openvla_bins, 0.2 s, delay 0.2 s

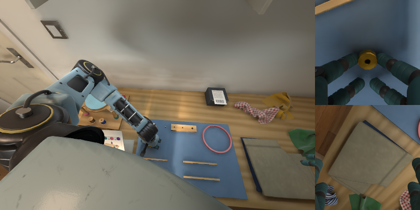R 542 230 370, 0 53 85, -52 -72 46, 112, tips 19 -66 131, 19 66 131, -19 66 131, -19 -66 131. L -34 214 687, 3 47 88, -92 -34 21, 21, tips 19 18 131, 19 -19 131, -19 -11 129, -19 11 129. Base. Head 29 57. Camera 718, 0 -54 -84

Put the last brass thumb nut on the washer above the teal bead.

128 128 128 128 128 128 255 128 128 128 128 128 128 128 128 128 128 128 128 128 124 122 128 128 128 14 128 128 128 128 128 128 128 128 128 128 128 128 128 128 128 128 128
